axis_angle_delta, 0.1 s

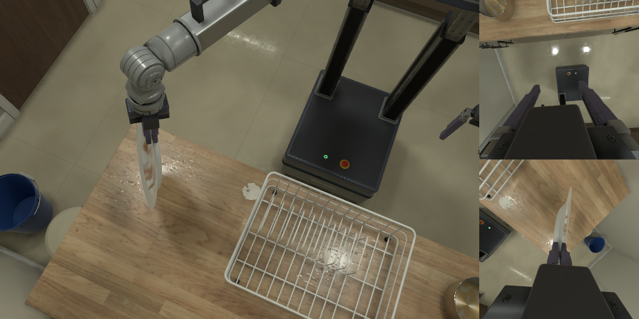R 770 -495 1228, 16 -7 -98, 62 -77 15, 3. L 485 169 1225, -1 0 -100, 0 -100 0, 80. Camera 1030 -167 2047, -33 -14 -93, -40 92 1

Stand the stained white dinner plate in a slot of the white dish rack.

right position: -0.9 2.6 -0.1; rotation: 0.81 0.47 -0.36 9.8; gripper: 0.0
left position: 0.0 0.0 0.0
